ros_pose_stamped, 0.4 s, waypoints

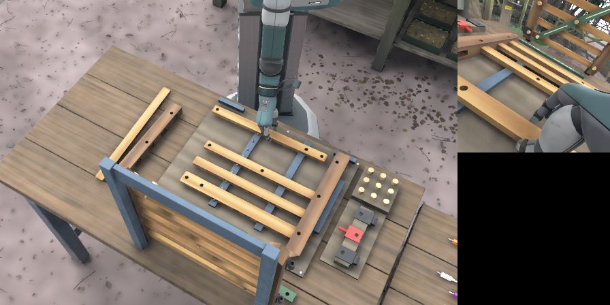R 494 -35 38, 14 24 -96, 88 -47 1, 13, tips 16 28 124, 15 67 125, 6 45 63. Base. Camera 1412 -180 1397, -53 0 -85, 1 100 0
pose: {position: {x: 0.4945, y: -0.0350, z: 0.0380}, orientation: {x: -0.850, y: -0.508, z: -0.123, w: 0.068}}
gripper: {position: 0.0133}
thumb: {thumb_x: 0.0155, thumb_y: 0.0275, thumb_z: 0.1242}
index: {index_x: 0.0152, index_y: 0.0669, index_z: 0.1248}
middle: {middle_x: 0.0064, middle_y: 0.0448, middle_z: 0.0626}
base: {forward: 0.0000, left: 0.0000, turn_left: 0.000}

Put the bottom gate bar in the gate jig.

pose: {position: {x: 0.5014, y: -0.0257, z: 0.0378}, orientation: {x: -0.850, y: -0.509, z: -0.121, w: 0.068}}
gripper: {position: 0.0000}
thumb: {thumb_x: 0.0175, thumb_y: 0.0495, thumb_z: 0.1172}
index: {index_x: 0.0182, index_y: 0.0459, index_z: 0.1178}
middle: {middle_x: 0.0064, middle_y: 0.0448, middle_z: 0.0625}
base: {forward: -0.0001, left: 0.0000, turn_left: 0.000}
